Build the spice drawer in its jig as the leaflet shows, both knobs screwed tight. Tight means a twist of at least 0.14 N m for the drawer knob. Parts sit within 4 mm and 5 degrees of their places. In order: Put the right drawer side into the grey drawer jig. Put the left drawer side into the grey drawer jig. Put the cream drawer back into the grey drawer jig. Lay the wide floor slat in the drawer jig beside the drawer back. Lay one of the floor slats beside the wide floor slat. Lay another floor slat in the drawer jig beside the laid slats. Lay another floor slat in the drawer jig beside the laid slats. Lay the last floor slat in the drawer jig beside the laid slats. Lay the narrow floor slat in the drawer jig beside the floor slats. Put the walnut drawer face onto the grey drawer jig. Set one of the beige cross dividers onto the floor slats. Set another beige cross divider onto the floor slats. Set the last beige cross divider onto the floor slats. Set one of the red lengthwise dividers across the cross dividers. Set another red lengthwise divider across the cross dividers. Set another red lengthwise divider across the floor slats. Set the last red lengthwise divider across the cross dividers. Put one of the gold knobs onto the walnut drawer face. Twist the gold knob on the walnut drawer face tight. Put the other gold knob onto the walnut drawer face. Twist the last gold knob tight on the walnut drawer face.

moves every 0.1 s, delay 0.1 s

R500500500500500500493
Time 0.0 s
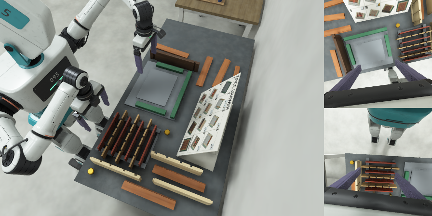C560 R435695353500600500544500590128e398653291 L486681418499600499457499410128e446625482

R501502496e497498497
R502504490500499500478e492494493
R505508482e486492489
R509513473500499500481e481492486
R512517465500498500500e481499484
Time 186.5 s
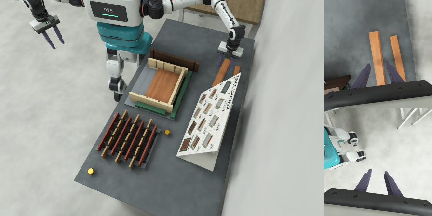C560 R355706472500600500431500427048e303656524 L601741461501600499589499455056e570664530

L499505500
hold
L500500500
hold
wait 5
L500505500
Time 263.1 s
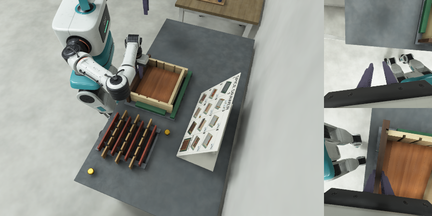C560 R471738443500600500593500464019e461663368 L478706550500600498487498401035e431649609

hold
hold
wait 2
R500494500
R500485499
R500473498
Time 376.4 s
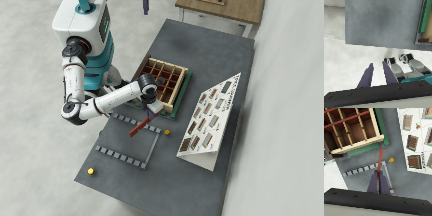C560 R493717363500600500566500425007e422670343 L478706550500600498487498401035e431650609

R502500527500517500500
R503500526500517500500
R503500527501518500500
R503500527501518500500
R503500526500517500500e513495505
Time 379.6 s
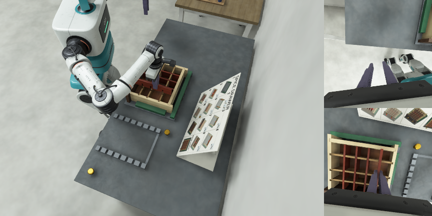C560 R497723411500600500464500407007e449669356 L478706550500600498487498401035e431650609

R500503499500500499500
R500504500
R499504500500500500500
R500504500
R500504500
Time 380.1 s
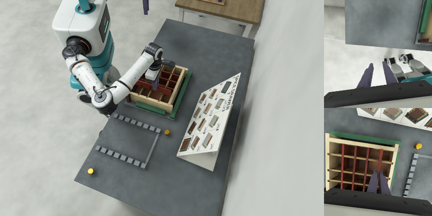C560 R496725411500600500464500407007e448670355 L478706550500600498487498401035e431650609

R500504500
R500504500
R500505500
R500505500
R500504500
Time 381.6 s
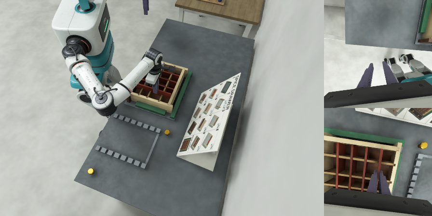C560 R496732411500600500464500407007e447672355 L478706550500600498487498401035e431649610

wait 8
R500501500
hold
hold
R501501501
hold
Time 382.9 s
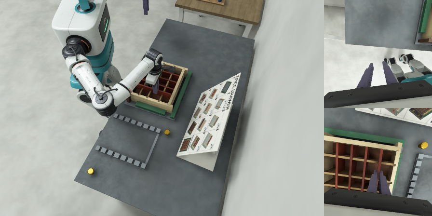C560 R496733411500600500464500407007e447672355 L478706550500600498487498401035e431649610

R500501500
hold
R499502500
R500502500
R500502500
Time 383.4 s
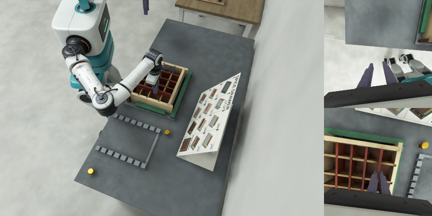C560 R496734411500600500464500407007e447672355 L478706550500600498487498401035e431649610

R500502500
R500502500
R500503499
R500503499
R500504500
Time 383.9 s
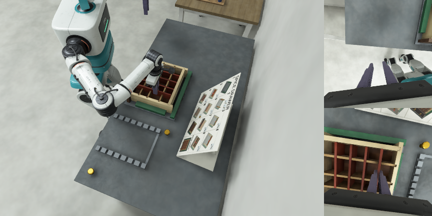C560 R497735411500600500464500407007e447673355 L478706550500600498487498401035e431649610

R500504500
R500504500
R500504500
R500504500
R500504500
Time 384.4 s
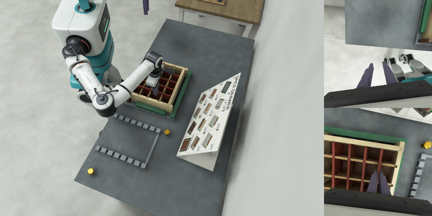C560 R497737411500600500464500407007e447674355 L478706550500600498487498401035e431649610

R500503500
R500502500
hold
R500501500
R500502500
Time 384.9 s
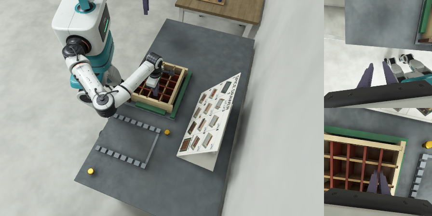C560 R497739411500600500464500407007e447674355 L478706550500600498487498401035e431649610

hold
R500503501
hold
R500500500
hold
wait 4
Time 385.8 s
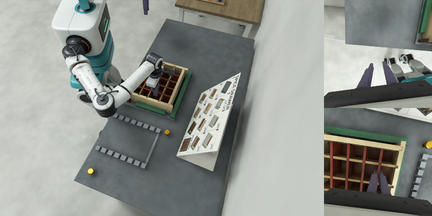C560 R497739411500600500464500407007e447674355 L478706550500600498487498401035e431649610

hold
hold
hold
hold
hold
R500500500500500500514
R500500500500500500513
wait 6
R500493500
R500484500
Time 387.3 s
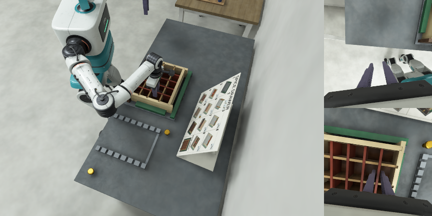C560 R497739411500600500464500407020e447674355 L478706550500600498487498401035e431649610

R500473500
R500467498499499500505
R503471491499493500500
R505480484500487501500
R505491479500484501500
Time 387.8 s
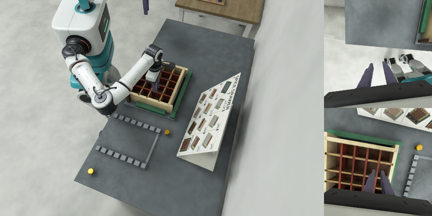C560 R497725409501600499468499405020e447670355 L478706550500600498487498401035e431649610

R506498478500483500500
R506501478500483500500
R505501478500482500504
R506501479500482500500
R506502479500483500500
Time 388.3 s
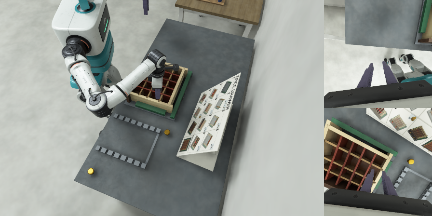C560 R501723398500600500500500400029e443670352 L478706550500600498487498401035e431649610

R506502479499483500500
R506501479499483500504
R506501480500483500500
R506501479500483500500
R505501479500482500500
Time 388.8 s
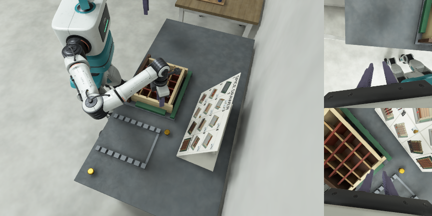C560 R504724387500600500532500405033e440670350 L478706550500600498487498401035e431649610

R505500479500482500504
R506501479500483499500
R507501480500483499500
R506501480499483500500
R505501480499483500505
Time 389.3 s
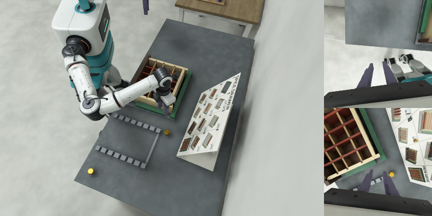C560 R508724376500600500561500421037e437671349 L478706550500600498487498401035e431649610

R505501479500482500500
R506501478500482500500e499497500
R506503478500483500500
R505505479499483500504
R505512480499484500500
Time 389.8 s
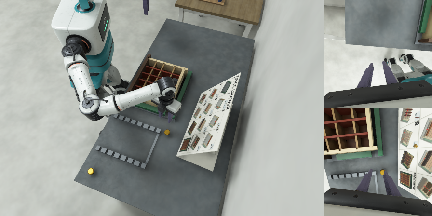C560 R511725365500600500584500445042e437670349 L478705550500600498487498401035e431648610

R506518482500486500500
R504525487500491500500
R502527493500496499500
R501525497
R501520499
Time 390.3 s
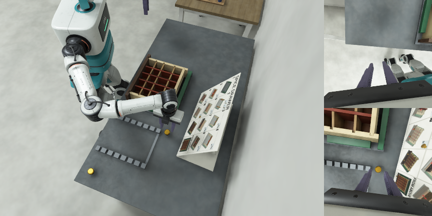C560 R513736357500600500593500464046e437673349 L478706550500600498487498401035e431649610

R500514501499500500500
R500510501
hold
hold
R500500500
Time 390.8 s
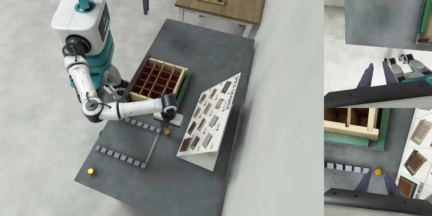C560 R513743357500600499593500464046e437675349 L478706550500600498487498401035e431649610

hold
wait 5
R500505500e500506500 Le500504499
R500510500
R500513500
R500512500
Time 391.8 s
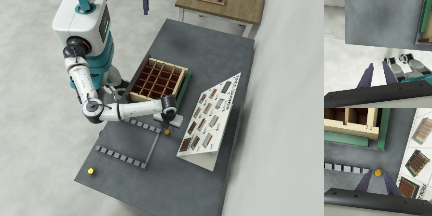C560 R513746357500600499593500464046e437677349 L478706550500600498487498401035e431650609

R499511500
R500507500
R500504500
hold
hold
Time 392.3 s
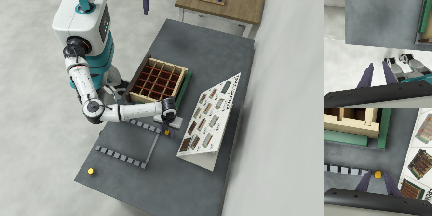C560 R513750357500600499593500464046e437678349 L478706550500600498487498401035e431649609

R500500500500500500460
R500500500500500500460
R500500500500500500460
hold
hold
R500500500500500500471
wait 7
R500493500
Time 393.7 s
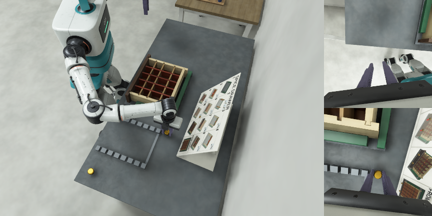C560 R513750357500600499593500464029e437678349 L478706550500600498487498401035e431650609

R500484499
R499474500
R497466501
R490461501500500498500
R482460502499500497500
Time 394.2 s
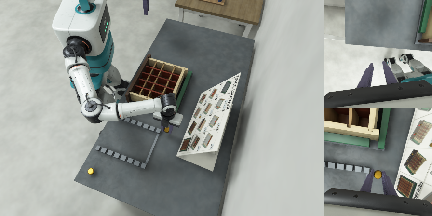C560 R512740357500600499593499464029e436676348 L478706550500600498487498401035e431650609

R473465502499500496500
R467471501499500496500
R465476501498500496500
R467479501498500496500
R471481501499500496500
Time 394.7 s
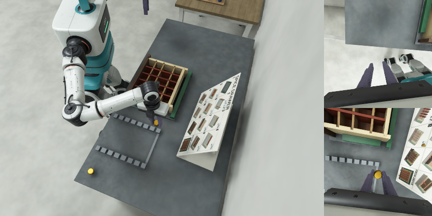C560 R498722357509600496593490464029e420672343 L478706550500600498487498401035e431650609

R474483501500500497500
R479486501499500497500
R483490501
R488493500500500499500
R493495500500500499500
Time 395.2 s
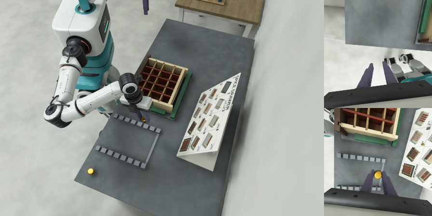C560 R484713358516599494592483464029e404671341 L478706550500600498487498401035e431650609

R497498500
R499499500
hold
hold
B498500501
B490500503
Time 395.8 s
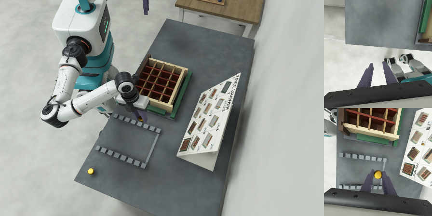C560 R483712357516598494592483464029e403670341 L478706550500600498487498401035e431650609

B479500507
B468500511
B459499515
B450499517
R499500500 B444499520
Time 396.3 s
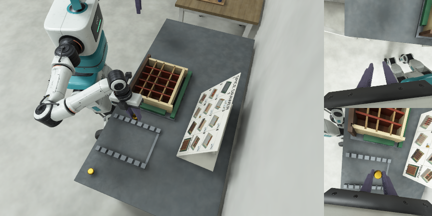C560 R474712361516598494593483467029e394670342 L463706553500600498490498400035e414649611

B439499521
R500499501 B435499523
B434499523
B434498523
R500500500 B437498522
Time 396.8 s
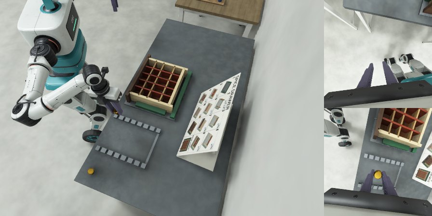C560 R450712368517598496595483475029e372670342 L423706559500600498499498400035e370650612

L500500500 B441499521
B446499519
R500500500 B453499517
B462500513
B473500510
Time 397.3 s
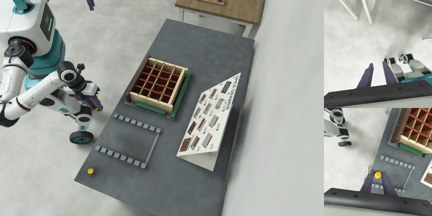C560 R425712372517598497597482483029e348671340 L382705561500600498507498400035e323650609

B483500506
hold
hold
hold
hold
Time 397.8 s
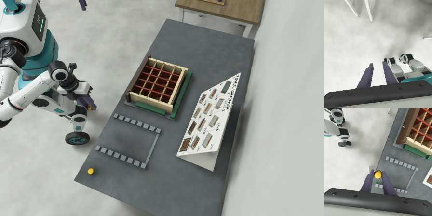C560 R420712373517598497597482484029e346670340 L375706561500600498508498400035e318650609

hold
R500500503502498499500
R502501507504495499500
R502501511507491498500
R503501516509488497500
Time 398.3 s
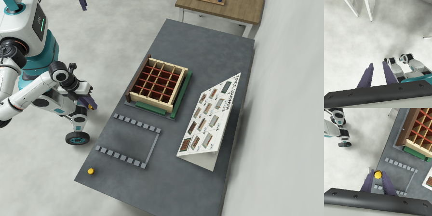C560 R421712375518598501598482487029e345671340 L376706561500600498508498400035e318650609

R504500519510487496500
R507498521511487495500
R509498523511487494500
R510499526511487493500
R512499529511488492500
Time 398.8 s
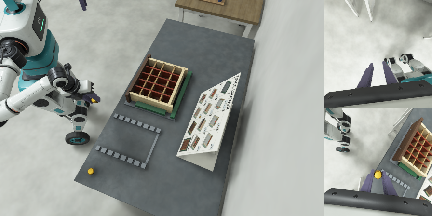C560 R424712386523594524597475507029e342671339 L375706561500600498508498400035e318650609

R514500530511489492500
R515501532512489492500
R516502534512490491500
R517503537512492490500
R518504539513493490500
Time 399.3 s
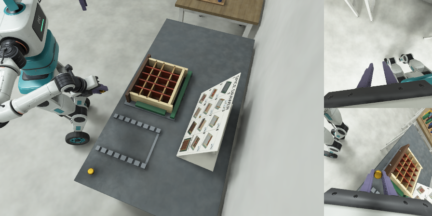C560 R431712403528583549589458520029e343671340 L375706561500600498508498400035e318650609

R518505540514494490500
R517506541514495490500
R516507542514497489500
R516508542514499489500
R515509540514500489500
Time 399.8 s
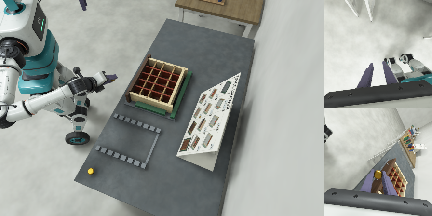C560 R440715425536561570577438515029e349673341 L375706561500600498508498400035e318650609

R514509538514502489500
R513509537514505489500
R511509535513506490500
R509508526510506492500
R506506519507506494500
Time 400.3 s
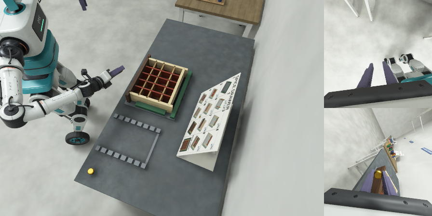C560 R448720445550533580563422493029e358679344 L375706561500600498508498400035e318650609

R504504516506505495500
R504504516505505495500
R505505516506506495500
R505506516506508494500
R506507515506510493500
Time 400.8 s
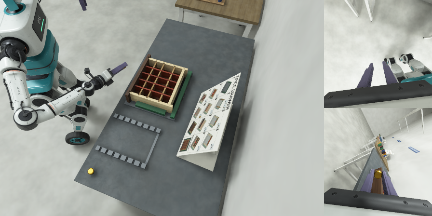C560 R451723454561518577553418478029e359695348 L375706561500600498508498400035e318650609

R507506516506512493500
R508507515506515493500
R507507513505516492500
R505506509503515494500
R503503505502508497500
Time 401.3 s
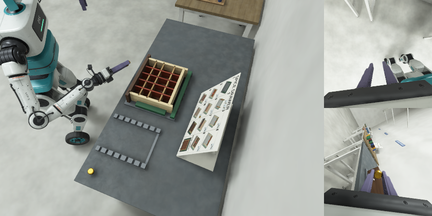C560 R454727462579502562534416458029e349727365 L375706561500600498508498400035e318650609

R501500502501502499500
hold
hold
hold
hold
R500499501
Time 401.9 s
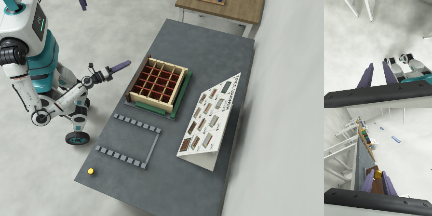C560 R455727463583499556529416455029e346734372 L375706561500600498508498400035e318650609

hold
hold
hold
Re504496496
Re508492492
Re511489490
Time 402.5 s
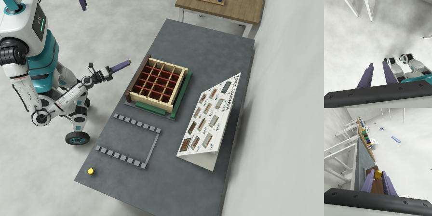C560 R455727463583498556529416455029e348732370 L375706561500600498508498400035e318650609

Re513487489
Re514485489
Re515484489
Re516483490
Re517481490
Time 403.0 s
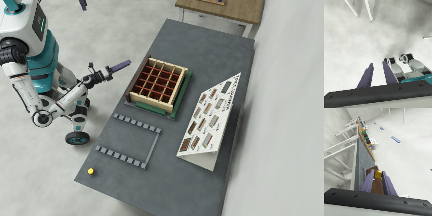C560 R455727463583498556529416455029e355724364 L375706561500600498508498400035e318650609

Re517480491
R500500500e517480492
Re517481494
Re517481495
Re517481496
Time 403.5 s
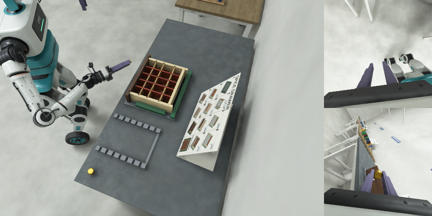C560 R455727464583498556529416455029e364714360 L375706561500600498508498400035e318650609

R501500501500502499500e515488502
R503503505501509497500
R504505508501515495500
R505506507500517495500
R506505505500517496500
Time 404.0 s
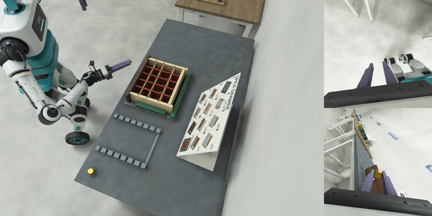C560 R456728465589494545519415451029e369716366 L375706561500600498508498400035e318649609

R507504503500517497500
R508504502499518498500
R508504502498518499500e507520539
R507504501498518499500
R507504500498517500500
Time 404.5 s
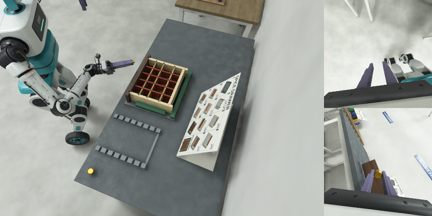C560 R460731467598489514498414449029e372730386 L375706561500600498508498400035e318650609

R506506499499517502500
R505507499499517503500
R503509500498517505500
R501511500498517506500
R499511500499515506500
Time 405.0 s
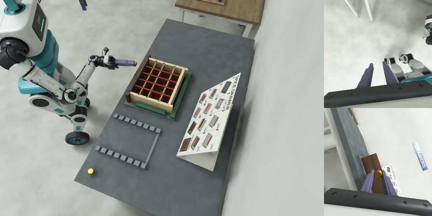C560 R463734467598493482485412455029e373736407 L375706561500600498508498400035e318650609

R498509501499510505500
R499506501499506504500
hold
hold
hold
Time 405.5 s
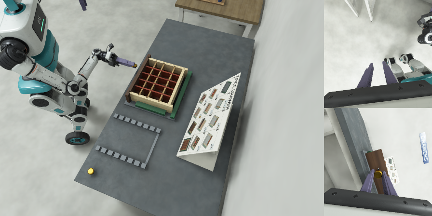C560 R463738467594500465485410460029e373737420 L375706561500600498508498400035e318650609

hold
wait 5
R503499499
R506499497
R509499496
R510499496
